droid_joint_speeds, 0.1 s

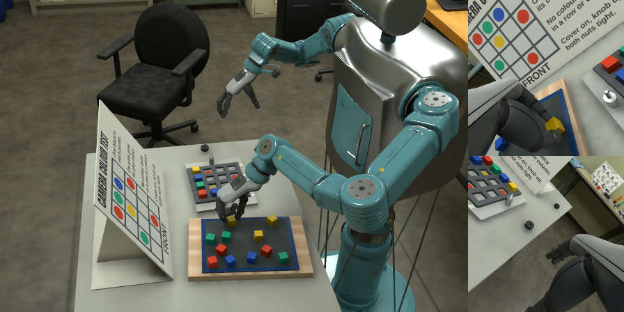R joints -3 51 10 144 44 -93 34, 353 -323 78, -11 0 -99, 99 0 -11, 96, tips 15 -12 123, 21 106 124, 4 106 125. L joints 81 35 -90 110 37 -81 85, 519 125 50, -1 0 -100, -100 -8 1, 7, tips 15 -32 125, 15 -65 125, 6 -43 74. Torso joints 301. Base. Camera 837 1112 1024, -25 -76 -60, -95 30 2

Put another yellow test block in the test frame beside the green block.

[0.00, 0.00, 0.00, 0.00, 0.00, 0.00, 0.00, 0.00, 0.000, 0.000, 0.000, 0.000, 0.000, 0.000, 0.000, 0.000, 0.000, 0.02, 0.01, 0.02, 0.02, 0.03, -0.03, -0.01, 1.00, 0.000, -0.037, -0.017, 0.006, 0.032, -0.013, 0.000, 0.000, -0.010, 0.000, 0.000, 0.000, 0.00]
